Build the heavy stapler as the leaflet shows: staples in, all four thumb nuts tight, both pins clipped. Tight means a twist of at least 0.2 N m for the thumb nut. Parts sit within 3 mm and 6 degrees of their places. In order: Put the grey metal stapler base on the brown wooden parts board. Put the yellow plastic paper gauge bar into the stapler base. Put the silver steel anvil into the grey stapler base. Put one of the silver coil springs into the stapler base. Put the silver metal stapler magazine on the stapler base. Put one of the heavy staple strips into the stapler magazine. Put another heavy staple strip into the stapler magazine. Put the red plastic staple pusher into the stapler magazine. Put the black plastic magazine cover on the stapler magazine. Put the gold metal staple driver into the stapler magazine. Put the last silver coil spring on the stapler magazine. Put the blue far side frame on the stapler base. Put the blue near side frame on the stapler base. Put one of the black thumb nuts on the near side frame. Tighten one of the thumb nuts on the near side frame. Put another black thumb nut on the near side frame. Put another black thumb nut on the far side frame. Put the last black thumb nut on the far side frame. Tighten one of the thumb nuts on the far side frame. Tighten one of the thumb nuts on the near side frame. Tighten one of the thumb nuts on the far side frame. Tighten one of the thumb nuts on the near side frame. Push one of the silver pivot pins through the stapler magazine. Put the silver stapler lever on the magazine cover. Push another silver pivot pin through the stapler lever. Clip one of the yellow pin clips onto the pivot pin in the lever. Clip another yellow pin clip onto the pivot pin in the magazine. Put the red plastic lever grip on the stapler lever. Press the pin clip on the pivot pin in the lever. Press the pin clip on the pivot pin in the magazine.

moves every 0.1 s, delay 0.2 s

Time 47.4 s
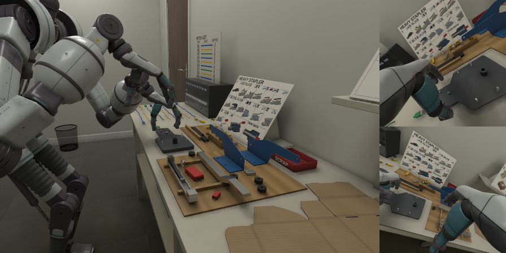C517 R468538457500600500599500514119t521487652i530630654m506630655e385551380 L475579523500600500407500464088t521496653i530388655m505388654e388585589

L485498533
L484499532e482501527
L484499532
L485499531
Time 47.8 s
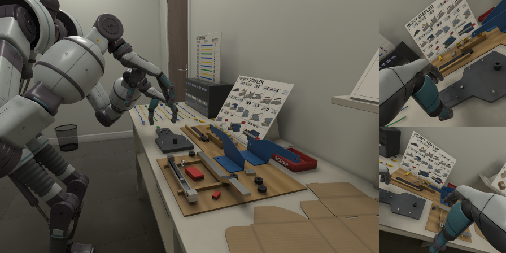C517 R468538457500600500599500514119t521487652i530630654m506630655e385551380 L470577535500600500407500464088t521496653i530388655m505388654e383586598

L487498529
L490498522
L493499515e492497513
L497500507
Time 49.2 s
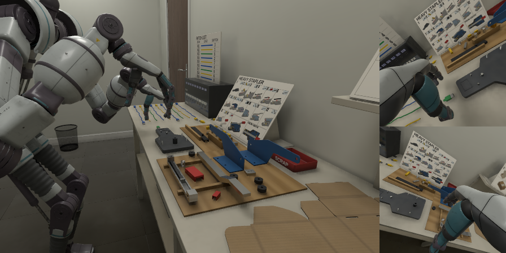C517 R468538457500600500599500514119t521487652i530630654m506630655e386551380 L463576551500600500407500464086t521500653i528382655m506405650e373585612

hold
Lt500501500m500501494
hold
hold
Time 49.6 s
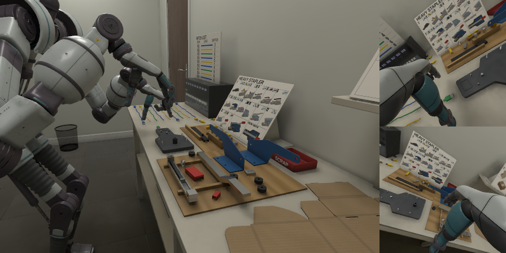C517 R468538457500600500599500514119t521487652i530630654m506630655e386551380 L463576551500600500407500464086t521514652i521371653m508445596e373585612

Lt500491502i500503501
L500501501t500488502i500506502
L500503501i500510502
L500504502t500492500i500511501
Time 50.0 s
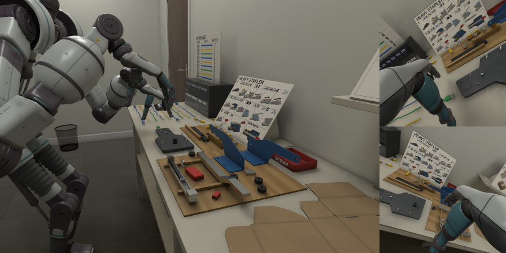C517 R468538457500600500599500514119t521487652i530630654m506630655e386551380 L463576551500600500407500464084t521512652i521371653m508445594e373585612

L500505502t500492499i500511500
L500507502t500491499i500510499
L500509503t500490500i500510500
L500510503500501500500t500490500i500510500
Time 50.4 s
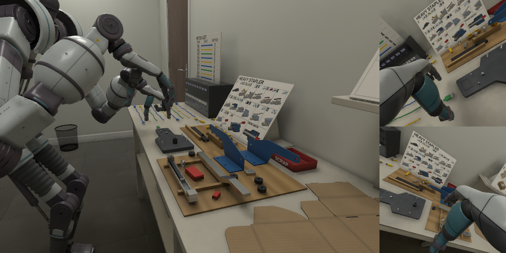C517 R468538457500600500599500514119t521487652i530630654m506630655e386551380 L463577552500600500407500464064t521499654i521384655m508445594e372585613

L500509503t500489500i500511500
L500508503t500490500i500511500
L500507503t500490500i500511500
L500505502t500491500i501511500
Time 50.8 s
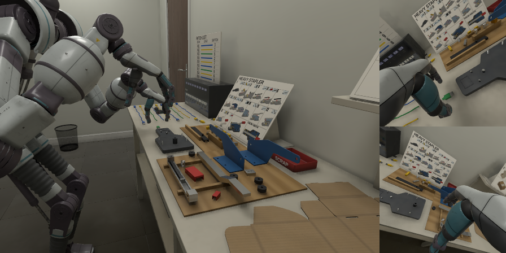C517 R468538457500600500599500514119t521487652i530630654m506630655e385551380 L463581553500600500406500465045t521487653i521397655m508445594e369585614

L499503501500501500500t500491500i501510500
Lt500492500i500505500
L500501501t500498500i500504500
Lt500497500
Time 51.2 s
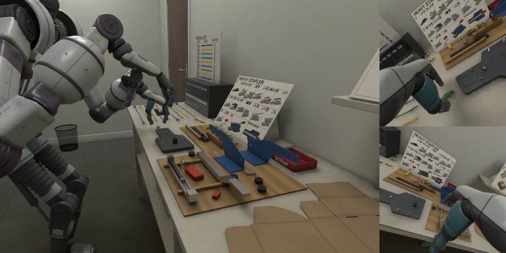C517 R468538457500600500599500514119t521487652i530630654m506630655e385551380 L462583554500600500406500465028t521476653i522410655m508445593e367585616

L500500500t500499500i500503500m500500499
Lt500491498i501509498m500500497
Lt500498500i500501500m500501500
L500501500m500500501
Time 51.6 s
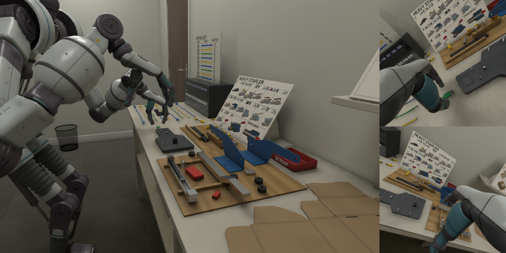C517 R468538457500600500599500514119t521487652i530630654m506630655e386551380 L462583554500600500406500466022t521471653i522414655m508445593e366585616

L500502500t500503501i499496501
L500505500
L501507500i500499500
L501509500
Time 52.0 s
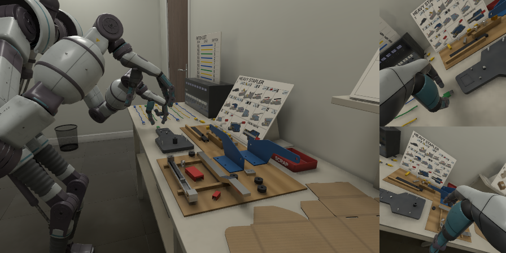C517 R468538457500600500599500514119t521487652i530630654m506630655e386551380 L462584554500600500406500466018t521469653i523415655m508446593e366585616

L501509500e496499504
L501509500
L501506500
L500504500
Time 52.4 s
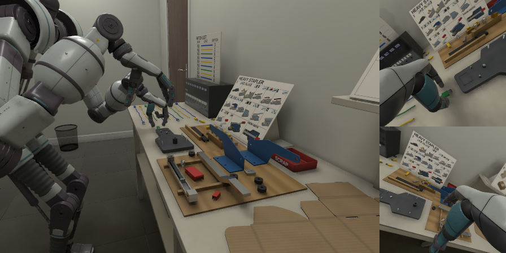C517 R468538457500600500599500514119t521487652i530630654m506630655e385551380 L463587554500600500406500466019t521470653i523414655m508445593e365586616

hold
hold
hold
Lt500496500i500503500
